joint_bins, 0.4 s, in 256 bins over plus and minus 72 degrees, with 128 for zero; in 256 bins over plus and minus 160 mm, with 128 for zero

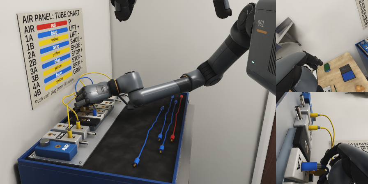R joints 15 36 -31 91 -20 -20 11, 694 -225 68, 76 -32 -56, 56 76 33, 0, tips 16 34 107, 25 57 109, 6 45 64, -14 43 57. L joints 71 128 -44 114 -63 73 -164, 420 332 441, 0 0 -100, -100 0 0, 96, tips 17 13 122, 29 -106 123, 6 -107 125, -18 -107 121. Torso joints 796. Base. Camera 460 652 453, 1 -94 -35, -100 -1 0

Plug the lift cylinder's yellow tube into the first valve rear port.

128 126 129 125 126 130 128 0 128 128 128 129 128 128 128 128 128 128 128 127 128 128 128 128 128 128 128 255 128 128 128 128 128 128 128 128 128 128 128 128 128 128 128 128
